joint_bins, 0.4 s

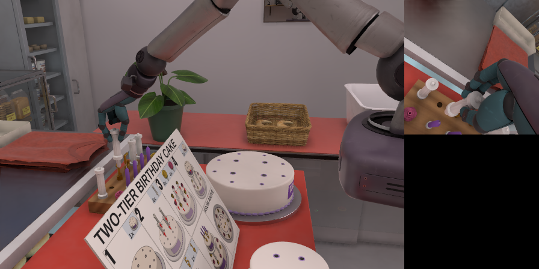R joints 5 57 3 69 27 20 -41, 745 12 196, 0 1 -100, 97 25 0, 12, tips 15 32 124, 24 58 125, 6 59 125, -10 40 60, -21 40 54. Torso joints 865. Base. Camera 107 727 539, 43 -83 -35, -89 -45 -2

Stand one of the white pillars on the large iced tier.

134 83 124 200 136 96 139 0 128 130 127 127 126 127 128 127 127 128 129 127 128 129 127 128 128 128 128
